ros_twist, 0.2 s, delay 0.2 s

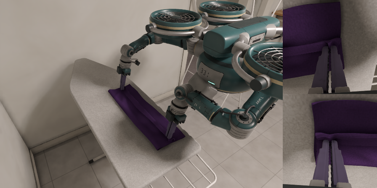R 352 -411 912, 20 -1 -98, 7 100 0, 3. L 348 26 913, 21 -1 -98, 8 100 1, 3. Camera 756 437 1585, -43 -67 -61, -84 54 0

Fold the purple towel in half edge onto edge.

right_twist: {linear: {x: -0.035, y: -0.001, z: 0.001}, angular: {x: 0.00, y: 0.00, z: 0.00}}
right_gripper: {position: 0.001}
left_twist: {linear: {x: -0.046, y: -0.003, z: -0.001}, angular: {x: 0.00, y: 0.00, z: 0.00}}
left_gripper: {position: 0.001}
